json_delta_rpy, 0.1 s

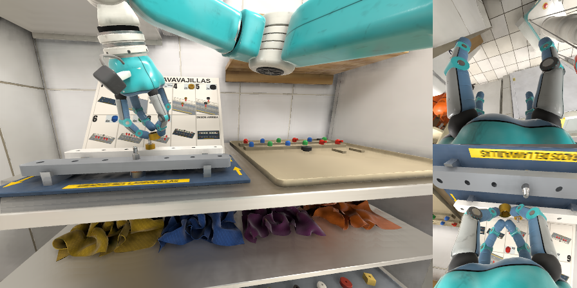R 470 -113 99, 28 -28 -92, 92 35 17, 15, tips 0 -20 122, 20 0 123, 0 9 118, -8 0 118. L 296 341 127, -1 0 -100, 0 -100 0, 126, tips 0 73 123, 73 0 123, 0 -73 123, -73 0 123. Base. Head -34 12. Camera 155 -52 127, 81 -55 -20, -56 -83 0

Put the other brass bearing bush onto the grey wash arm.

{"right": {"position": {"x": -1.5, "y": 8.5, "z": -2.0}, "rotation": {"roll": 2.8, "pitch": 0.5, "yaw": 0.2}, "grip": 0.00}}
